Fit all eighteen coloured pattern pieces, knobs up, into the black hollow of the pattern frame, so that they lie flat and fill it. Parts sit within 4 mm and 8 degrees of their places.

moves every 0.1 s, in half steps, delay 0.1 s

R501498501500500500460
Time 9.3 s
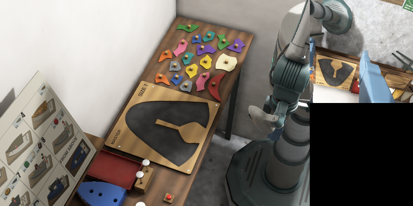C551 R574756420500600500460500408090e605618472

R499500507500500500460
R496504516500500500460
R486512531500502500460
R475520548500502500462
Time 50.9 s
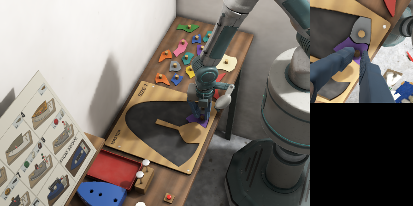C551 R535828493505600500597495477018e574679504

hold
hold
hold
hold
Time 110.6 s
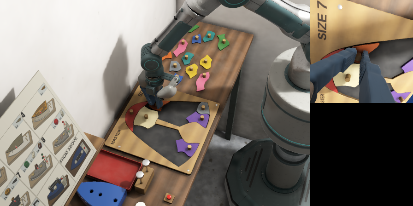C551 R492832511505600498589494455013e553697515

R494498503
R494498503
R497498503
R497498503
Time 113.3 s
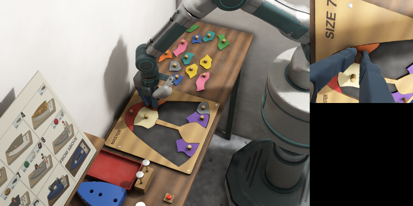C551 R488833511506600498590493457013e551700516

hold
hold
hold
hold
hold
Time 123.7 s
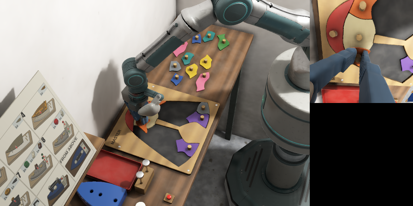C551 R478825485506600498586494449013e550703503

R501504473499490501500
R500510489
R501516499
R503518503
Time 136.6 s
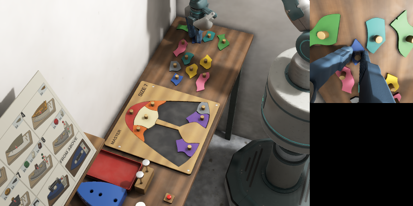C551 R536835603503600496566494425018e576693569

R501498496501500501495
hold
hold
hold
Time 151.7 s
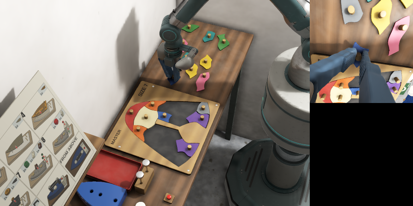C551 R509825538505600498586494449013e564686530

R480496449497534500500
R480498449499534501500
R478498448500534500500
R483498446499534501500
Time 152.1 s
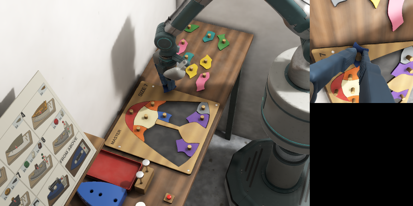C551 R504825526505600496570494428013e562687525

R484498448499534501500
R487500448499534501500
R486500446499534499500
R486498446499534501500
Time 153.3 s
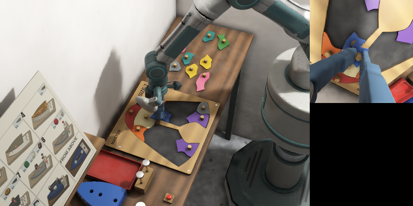C551 R493826490501600493498494400013e558692507

R491498455497526500500
R494500469499518501500
R497504483499512501500
R503508491
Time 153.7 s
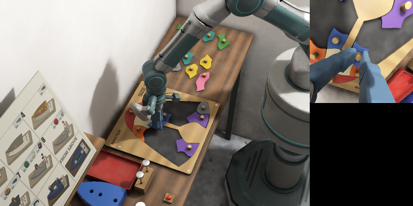C551 R491826482499600493481493402013e557694502

R504514496
R503514497
R501512499
R501506501
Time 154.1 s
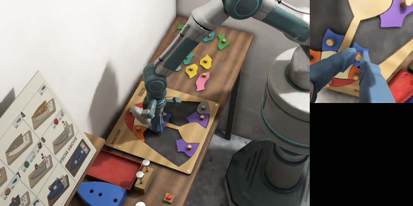C551 R491830480499600493479493403013e556696501

R501502501
hold
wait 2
R503498503
R504498504500500497500
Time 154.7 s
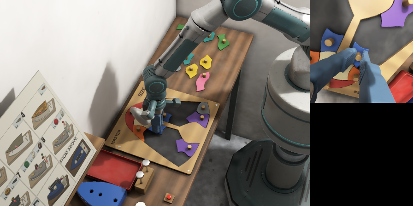C551 R491831480499600493479492402013e555697501

R504500504
R503500503499500499500
R503500503499500499500
R503500500
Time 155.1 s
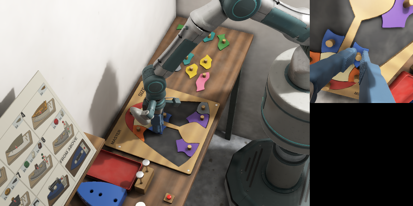C551 R491831481500600492479492402013e555697501

R503502500
R503504500
R503502503
R501498504
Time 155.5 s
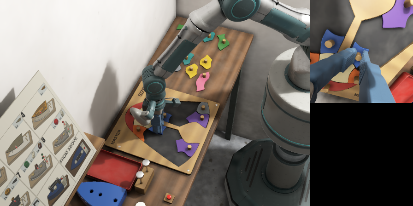C551 R491832481501600492479492403013e554698501

R503496506
hold
hold
R501498501
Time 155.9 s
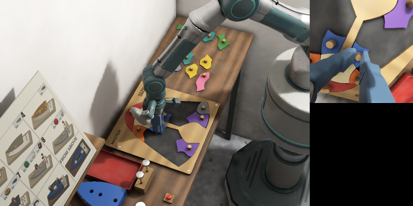C551 R491832482501600492479492403013e554698501

hold
hold
R501496501
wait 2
R503498503
R503500503500500500514
R504500501500500500507
hold
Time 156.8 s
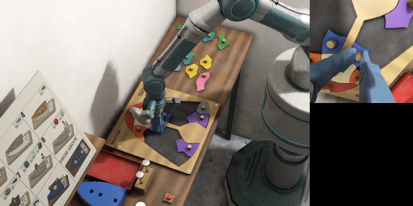C551 R491833482501600492479492403013e554698501

hold
hold
hold
hold
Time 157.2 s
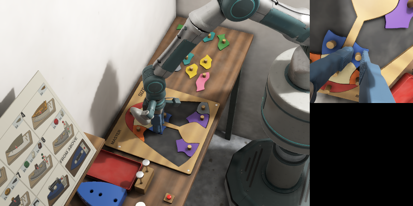C551 R491833482501600492479492403020e554698501

R501496499
R501492496
R503484497
R503478500
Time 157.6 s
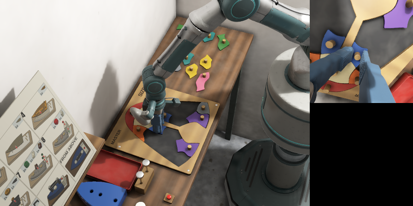C551 R491832481501600492479492403020e554698501

R504472501
R503470503
R503478503
hold
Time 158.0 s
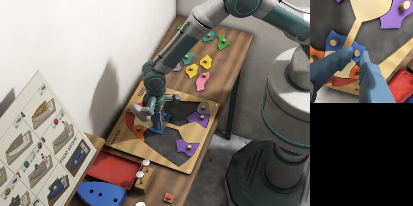C551 R491827482501600492479492403020e556695502

hold
R503490511500504500505
R507484524501506501500
R510486544501510501500
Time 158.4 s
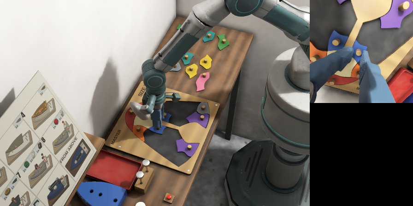C551 R491826483501600492477493403023e557694502

R512492559500514500497
R515496579500518500500
R520498590500520500500
R526498599501522501500
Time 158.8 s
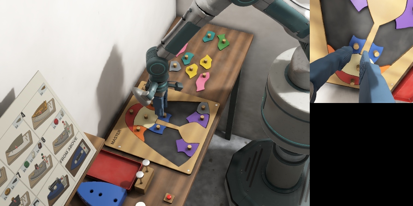C551 R494825498500600492466493406022e559691509

R528498603501522501500
R529498602503522500500
R532500599501520499500
R535498596503520500500
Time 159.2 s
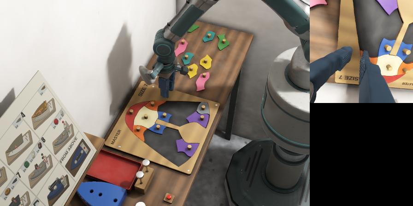C551 R500825520498600493451493413022e562687520

R535496596503522500500
R535496593503522500500
R533498592503522500500
R537498587501522499500
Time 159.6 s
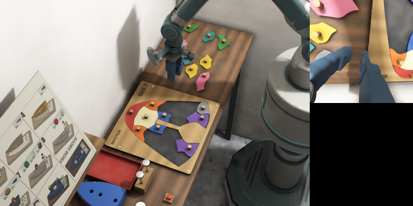C551 R507825540497600494437493422022e566685531

R539498586501520499500
R542500586503520500500
R542504586503522500500
R543500587503522500500
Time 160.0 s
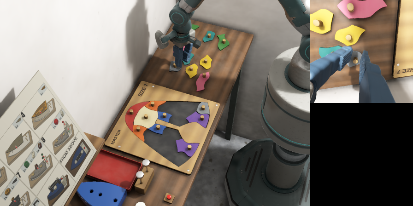C551 R515825559496600495426493433022e570684541

R547498589501522499500
R551496585501522499500
R551496582503520500500
R553496577503520500500
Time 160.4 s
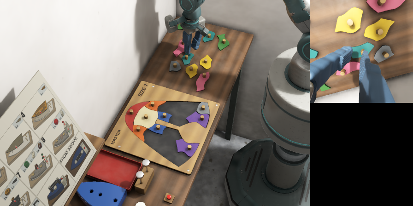C551 R525825579495600495416493447022e575683552

R556500577501522499500
R557500576501522499500
R554500573503522500500
R549498565504520499500
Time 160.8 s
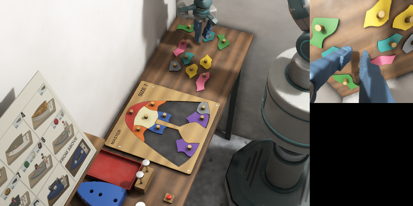C551 R537826596494600496408493461022e582683561

R543498553503516497500
R529500537501510499500
R519504521503506500500
R509510508
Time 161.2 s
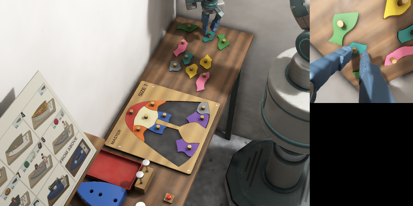C551 R545826607494600498404494471022e586684567

R503514500501502499500
R501514499
R503508497
R504504496
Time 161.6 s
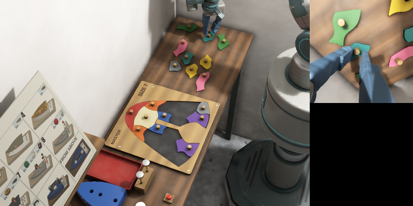C551 R546829607495600499404495472022e586686569

hold
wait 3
R500498497
R499498496
R500498494
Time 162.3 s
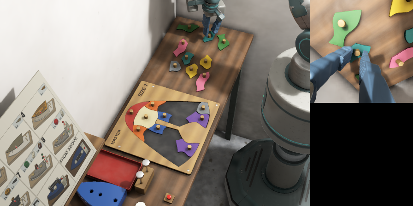C551 R546830607495600499404495472022e585686569

hold
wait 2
R501498499
R501502499
R503506500
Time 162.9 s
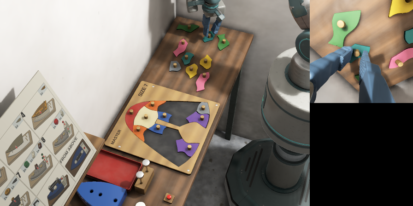C551 R546830607495600499404495472022e585686569

R504508499
R503508497
R501508499
R501508499
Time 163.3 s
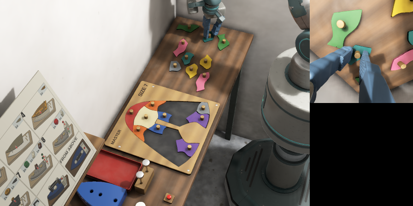C551 R546832607495600499404495472022e584687570

R500506497
R500504497
R500504500
R501504499
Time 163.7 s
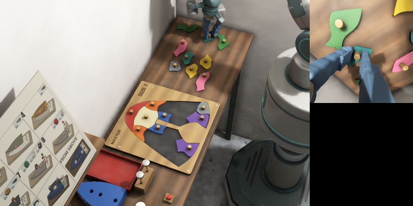C551 R546834607495600499404495472022e584688571

hold
R501498499
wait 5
R500498497500500500488
hold
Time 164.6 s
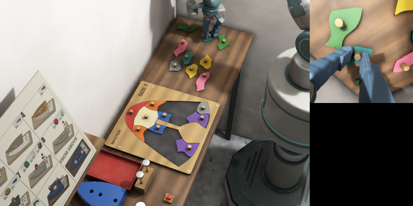C551 R546835607495600499404495472022e583689572

hold
R503498497500500500496
hold
hold
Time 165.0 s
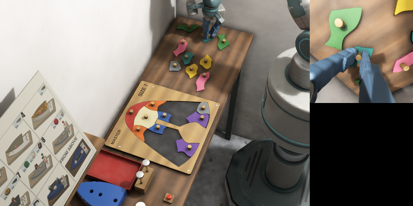C551 R546835607495600499404495472013e583689572

hold
R501494499
R501488499
R501480499
R501474496
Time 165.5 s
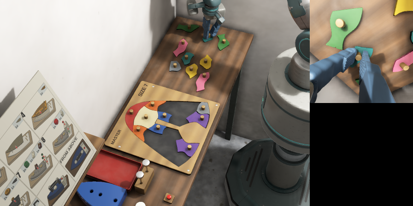C551 R546834607495600499404495472013e584688571

R500470497
R496468496
R493474490500496500500
R489480480500492500500
